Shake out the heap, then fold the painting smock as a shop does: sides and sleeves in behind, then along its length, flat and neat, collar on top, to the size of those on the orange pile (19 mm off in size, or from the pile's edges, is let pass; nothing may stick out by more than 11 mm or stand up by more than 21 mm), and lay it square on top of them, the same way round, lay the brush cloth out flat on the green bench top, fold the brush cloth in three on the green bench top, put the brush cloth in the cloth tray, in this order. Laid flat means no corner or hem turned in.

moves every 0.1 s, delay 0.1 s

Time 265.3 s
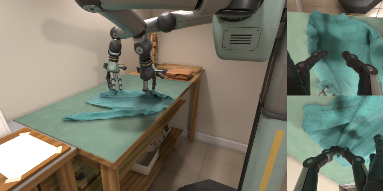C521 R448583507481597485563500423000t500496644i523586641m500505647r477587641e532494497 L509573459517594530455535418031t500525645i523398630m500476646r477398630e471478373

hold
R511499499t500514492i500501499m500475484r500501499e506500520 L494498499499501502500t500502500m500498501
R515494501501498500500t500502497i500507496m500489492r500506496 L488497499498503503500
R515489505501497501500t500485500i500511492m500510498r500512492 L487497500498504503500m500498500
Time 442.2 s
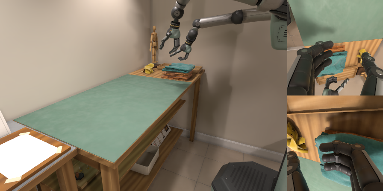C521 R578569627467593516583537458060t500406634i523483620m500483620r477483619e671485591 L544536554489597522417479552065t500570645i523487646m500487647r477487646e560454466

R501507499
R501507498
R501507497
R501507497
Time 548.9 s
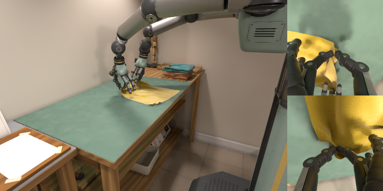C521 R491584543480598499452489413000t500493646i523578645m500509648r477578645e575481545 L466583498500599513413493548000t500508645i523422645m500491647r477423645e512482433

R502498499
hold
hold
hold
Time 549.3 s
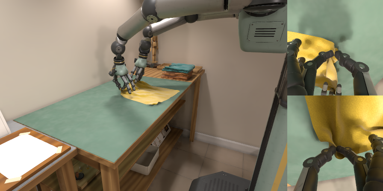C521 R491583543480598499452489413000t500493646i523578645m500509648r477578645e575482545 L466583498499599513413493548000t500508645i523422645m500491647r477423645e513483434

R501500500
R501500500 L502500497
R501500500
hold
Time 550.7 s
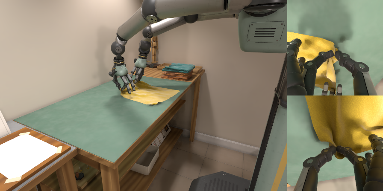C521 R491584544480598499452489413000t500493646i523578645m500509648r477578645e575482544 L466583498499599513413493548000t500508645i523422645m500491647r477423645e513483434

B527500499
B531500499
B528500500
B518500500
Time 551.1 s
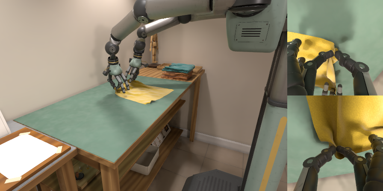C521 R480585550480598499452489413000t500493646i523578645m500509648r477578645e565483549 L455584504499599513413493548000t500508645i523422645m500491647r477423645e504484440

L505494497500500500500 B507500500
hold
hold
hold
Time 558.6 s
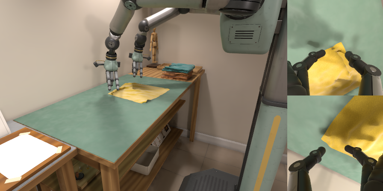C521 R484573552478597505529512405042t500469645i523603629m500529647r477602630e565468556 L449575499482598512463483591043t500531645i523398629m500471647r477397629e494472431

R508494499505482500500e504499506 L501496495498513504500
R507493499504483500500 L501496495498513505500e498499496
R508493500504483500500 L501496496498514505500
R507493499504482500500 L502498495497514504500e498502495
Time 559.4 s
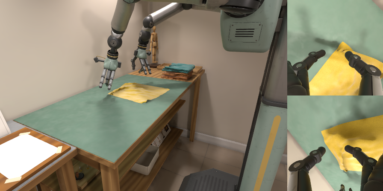C521 R488568552475597506572523434042t500469645i523603629m500529647r477602629e571462561 L448573496475596513502487599043t500531645i523398629m500471647r477397629e492467426

R502494499505483499500e500500501 L502500497497509504500e500504501
R503494499505483500500 L502500498497509504500
R504495500505483500500e501500501 L503501498497509505500e500504500
R503495500505483499500 L504500498497509505500e499507498
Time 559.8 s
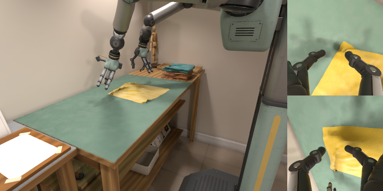C521 R489566552474596507588526460042t500469645i523603629m500529647r477602629e572460561 L449573495470595512519493598043t500531645i523398629m500471647r477397629e492467425

R503494500505483499500e501500500 L503499498497509505500e498509497
R503493500505483500500e502502503 L502500498497509504500e498509498
R503494500505483499500 L503500498497509504500
R503495500505483499500 L503499498497509505500
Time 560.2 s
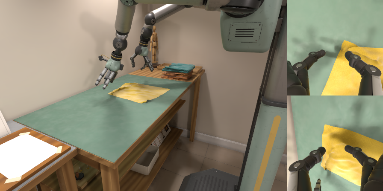C521 R490564553474596507595527483042t500469645i523603629m500529647r477602629e574459562 L450573495465593512531499595043t500531645i523398629m500471647r477397629e491469423

R503495500505483500500 L503499498497509505500
R504494500505484500500e502500502 L503500498497509505500e499504500
R503493500505484499500 L503500499497509504500e498509497
R502496499505483499500e500501500 L501500498498505503500
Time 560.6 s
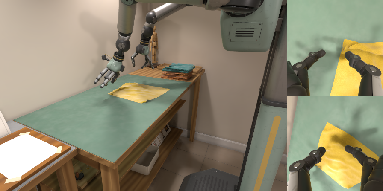C521 R491562553472596508596527510042t500469645i523603629m500529647r477602629e575457563 L451573494460591513544506590043t500531645i523398629m500471647r477397629e491468422

R501497499505483499500 L500501499
R502498499504483498500 L501500499500500500500
R501496499505483499500e498500499 L502499500
R501497499505483499500e499505501 L502500499
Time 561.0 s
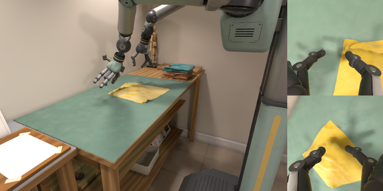C521 R491560553473596507589522540042t500469645i523603629m500529647r477602629e575455563 L450574494459590513548509587043t500531645i523398629m500471647r477397629e490470421

R501498499505483499500
R501498499505483499500 L501501499
R500497499505483499500e497501498
R500497499505483498500e498505500 L501500499
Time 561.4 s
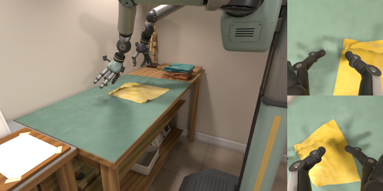C521 R491559553472596508575517564042t500469645i523603629m500529647r477602629e576455563 L451575494459590513548509587043t500531645i523398629m500471647r477397629e490470421

R501497500505483498500 L500500500
R502498499505483499500
R502498499504484499500
R501498499503490499500 L501499499
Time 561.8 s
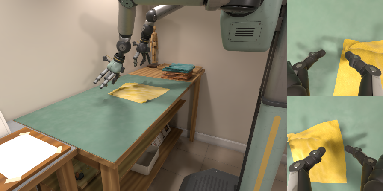C521 R491559553472596507556510583042t500469645i523603629m500529647r477602629e576455563 L451575494459590513548509587043t500531645i523398629m500471647r477397629e490471422

hold
hold
hold
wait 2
R500499499 L499500500
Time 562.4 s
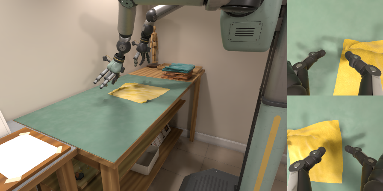C521 R490559553473596508551508586042t500469645i523603629m500529647r477602629e575454562 L451575494459590513548509587043t500531645i523398629m500471647r477397629e490471422

L499500501
hold
hold
L501500499
L498508500
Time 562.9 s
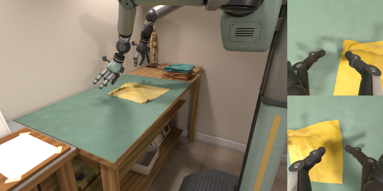C521 R490559553473596508551508586042t500469645i523603629m500529647r477602629e575454562 L450575495459590513548509587043t500531645i523398629m500471647r477397629e491471422

L495517500
L495522501
L495521503
L498516501
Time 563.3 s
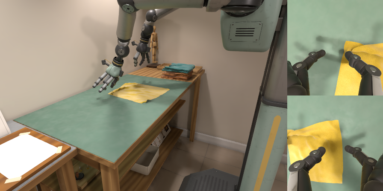C521 R490559553473596508551508586042t500469645i523603629m500529647r477602629e575454562 L448580495459590513548509588043t500531645i523398629m500471647r477397629e491476424

L500509500
L501507499
L502507499
L501508499
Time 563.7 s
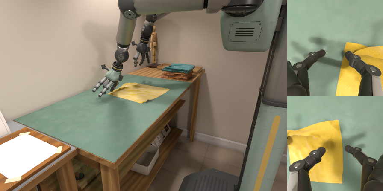C521 R490559553473596508551508586042t500469645i523603629m500529647r477602629e575454562 L447588496459590513548509587043t500531645i523398629m500471647r477397629e492480426

L500508500
hold
L501500499
hold
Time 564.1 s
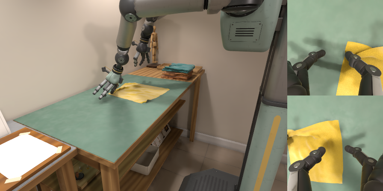C521 R490559553473596508551508586042t500469645i523603629m500529647r477602629e575454562 L447591496459590513548509587043t500531645i523398629m500471647r477397629e492482427

hold
hold
L496499502
L491499506e504510507
L489499507
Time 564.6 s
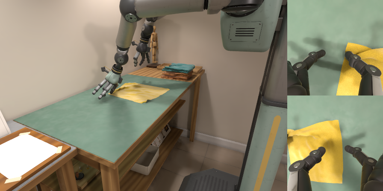C521 R490559553473596508551508586042t500469645i523603629m500529647r477602629e575454562 L446591497459590513548509588043t500531645i523398629m500471647r477397629e493482428

L489499506
L488498506e506511511
L488499505
L490500506
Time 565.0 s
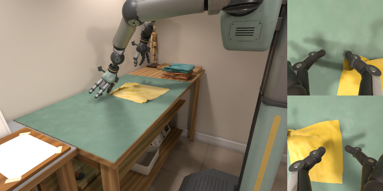C521 R490558553473596508551508586042t500469645i523603629m500529647r477602629e575454562 L440591500459590513548509588043t500531645i523398629m500471647r477397629e494486431

L490500507
R501499500 L489500506
L489499506
L489499506
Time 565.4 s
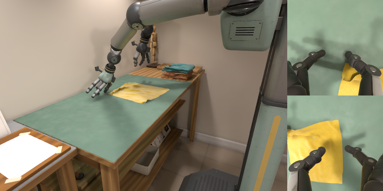C521 R490559553473596508551508586042t500469645i523603629m500529647r477602629e575454562 L435591503459590513548509587043t500531645i523398629m500471647r477397629e497489436

L489500504
L494499502
hold
hold
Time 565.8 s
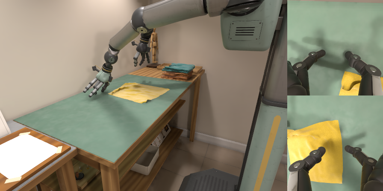C521 R490559553473596508551508586042t500469645i523603629m500529647r477602629e575454562 L431591506459590513548509587042t500531645i523398629m500471647r477397629e502493442

hold
R506505489500499497500 L503493498
R512512479500499494500 L504487498
R513514474500498493500 L504483498
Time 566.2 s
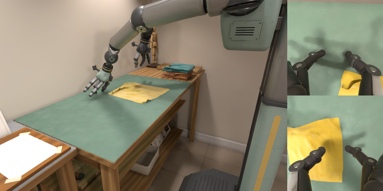C521 R492561550476597507551506586042t500469645i523603629m500529647r477602629e574454562 L431590506459590513548509587042t500531645i523398629m500471647r477397629e501492442

R513513475500498494500 L505483497
R513513475500498494500 L505484498
R512514475500499493500 L506486498
R511517474 L518491494
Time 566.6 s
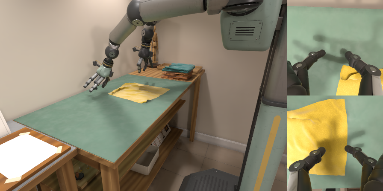C521 R497567539485599507549501587042t500469645i523603629m500529647r477602629e569456558 L433583505459590513548509588042t500531645i523398629m500471647r477397629e498486438

R510520472 L530497487
R510521471 L535498484
R511522471 L536497485
R511523473 L535498486
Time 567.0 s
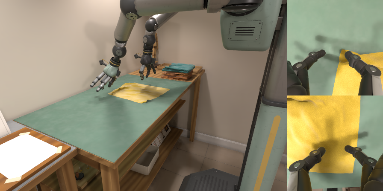C521 R501575529488599507549500587042t500469645i523603629m500529647r477602629e564461554 L443582501459590513548509588042t500531645i523398629m500471647r477397629e493480429

R510522475 L533501486
R508518484e494521496 L521506491
R504514494 L508510497
R502513500 L503513500
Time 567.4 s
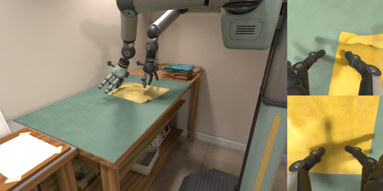C521 R505585518488599507549500587042t500469645i523603629m500529647r477602629e561469551 L456583496459590514548509588042t500531645i523398629m500471647r477397629e491478423

R502513501 L503513500
R501511501 L502511499
R502511500 L502511498
R501507499 L502506499
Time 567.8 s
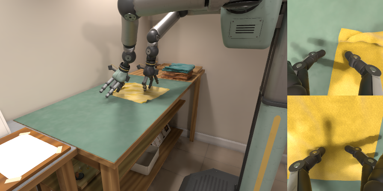C521 R505591519488599507549500587042t500469645i523603629m500529647r477602629e560473550 L457589496459590513548509587042t500531645i523398629m500471647r477397629e491481424

hold
R501500500
hold
L500500500
L496500502
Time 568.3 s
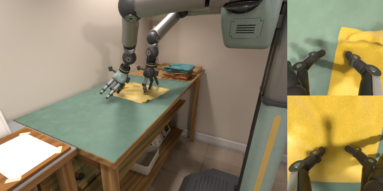C521 R505592519488599507549500587042t500469645i523603629m500529647r477602629e560474550 L457590496459590513548509587042t500531645i523398629m500471647r477397629e492482424

L492499504
L491499505
L491499505
L491499505
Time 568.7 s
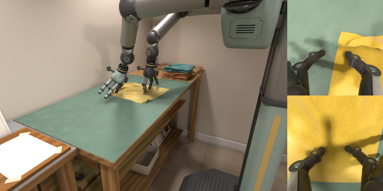C521 R505592519488599507549500587042t500469645i523603629m500529647r477602629e560474550 L454590497459590513548509588042t500531645i523398629m500471647r477397629e492483426

L491499504
L491499504
L491499505
L491499505
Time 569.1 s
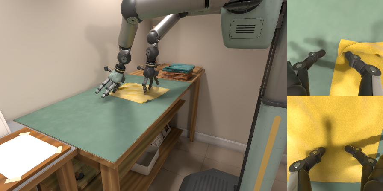C521 R505592519488599507549500587042t500469645i523603629m500529647r477602629e560474550 L449590499459590513548509588042t500531645i523398629m500471647r477397629e494484429

L491499505
L490499505
L491499504
L491499504
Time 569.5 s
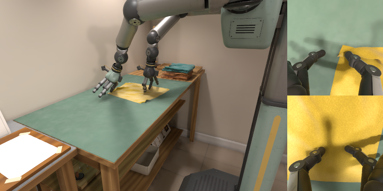C521 R505592519488599507549500587042t500469645i523603629m500529647r477602629e560474550 L445590502459590513548509587042t500531645i523398629m500471647r477397629e495486432

Rm500501500 L491499505
L490499504
L489499504
L490500504
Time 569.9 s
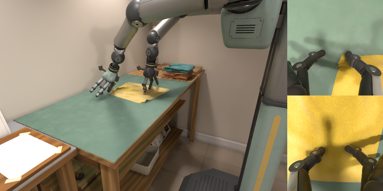C521 R505592519488599507549500587042t500469645i523603629m500529646r477602629e560474550 L440591504459590513548509587042t500531645i523398629m500471647r477397629e497487436

L490500503
L490499503
L490499502
Rm500501501 L490500502
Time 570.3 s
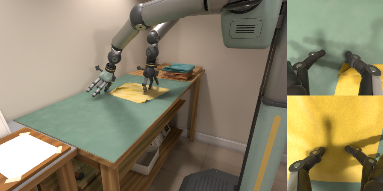C521 R505592519488599507549500587042t500469645i523603629m500529646r477602629e560474550 L435591506459590513548509587042t500531645i523398629m500471647r477397629e501491441

L491499502
L496498501
hold
hold
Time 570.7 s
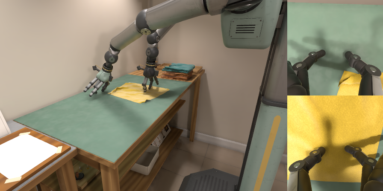C521 R505592519488599507549500587042t500469645i523603629m500529647r477602629e560474550 L431591508459590513548509587042t500531645i523398629m500471647r477397629e506495447

L502498498
hold
hold
hold
hold
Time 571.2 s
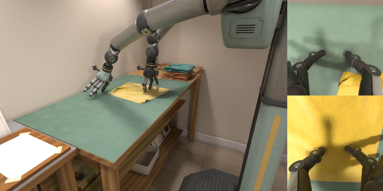C521 R505592519488599507549500587042t500469645i523603629m500529647r477602629e560474550 L431591508459590513548509587042t500531645i523398629m500471647r477397629e506495447

L503498497
L503498496
hold
Rm500502500
